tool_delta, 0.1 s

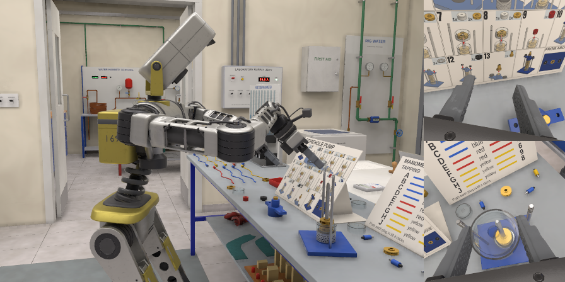R 319 213 1116, 72 70 -5, -7 0 -100, 55. L 268 288 1533, 71 70 -9, -13 0 -99, 50. Base. Camera 476, 0 13 99, 100 -1 0

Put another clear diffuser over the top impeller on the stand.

R503501506500500500490 L500500500
